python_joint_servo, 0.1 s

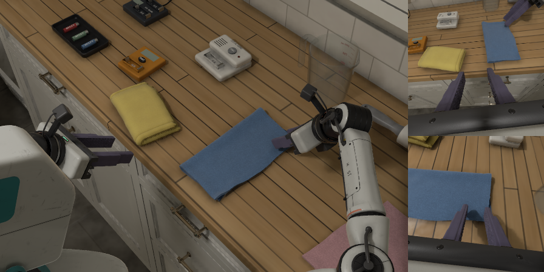R joints 105 73 -96 77 -63 68 -40, 576 -423 35, 48 42 -77, 66 -75 0, 36. L joints 134 25 -102 121 -98 50 -111, 436 -68 139, 58 -50 -65, -66 -76 0, 50. Torso joints 243. Camera -299 -338 1033, 66 8 -75, 8 -100 -3
right.servo_j([1.840, 1.273, -1.677, 1.344, -1.099, 1.189, -0.703])
right.gripper.move(0.036)
left.servo_j([2.339, 0.445, -1.774, 2.120, -1.709, 0.872, -1.942])
left.gripper.move(0.050)
torso.move(0.243)

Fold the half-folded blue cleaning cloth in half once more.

right.servo_j([1.907, 1.116, -1.701, 1.175, -1.140, 1.355, -0.711])
left.servo_j([2.339, 0.444, -1.774, 2.118, -1.706, 0.872, -1.944])
